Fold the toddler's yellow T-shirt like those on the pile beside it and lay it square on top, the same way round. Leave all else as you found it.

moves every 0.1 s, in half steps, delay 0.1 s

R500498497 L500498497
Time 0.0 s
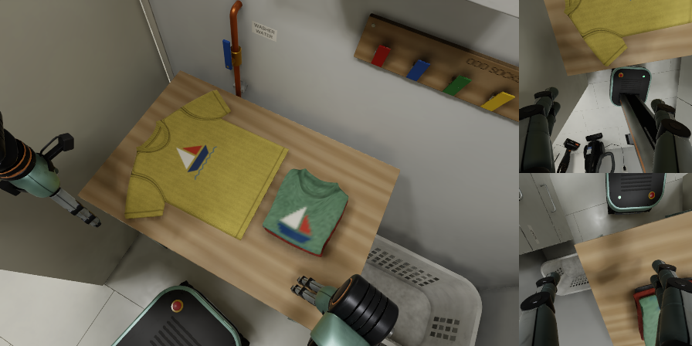C567 R538678248500600500424500566126t500425646i512574647m488574647e486624188 L410646299500600500576500435126t500575645i512426647m488426647e340608267

L509496502501500499500
L523494513503500494500
L538492521505498491500
L546490526507498490500
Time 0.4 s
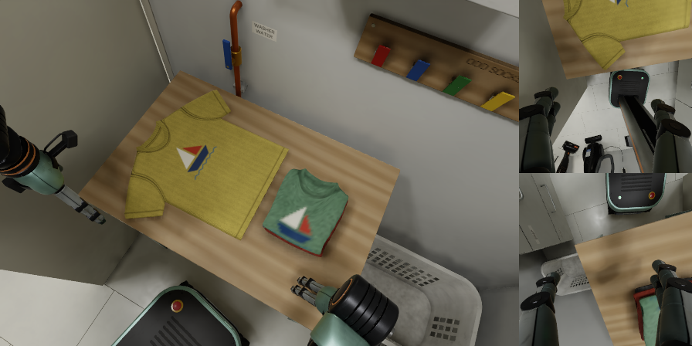C567 R538677248500600500424500566126t500425646i512574647m488574647e486624188 L415646302503600502576499435126t500575645i512426647m488426647e346612266

L554488530507498487500
L557488533508500486500
L562488536509498484500
L565488538509498484500
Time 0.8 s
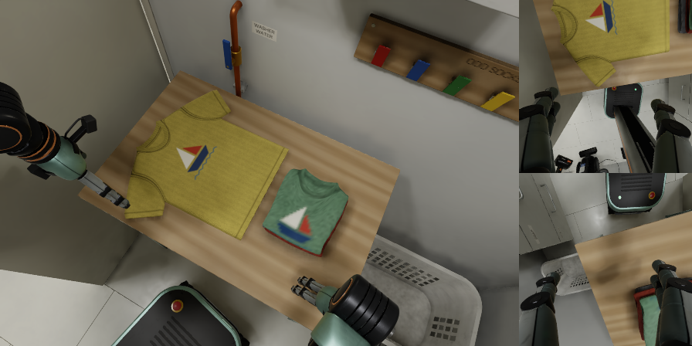C567 R538677248500600500424500566126t500425646i512574647m488574647e486624188 L429643310515599507576493436126t500575645i512426647m488426647e360619264

L570486539509498484500
L571486541511498483500
L573484542511498483500
L570486542511498483500
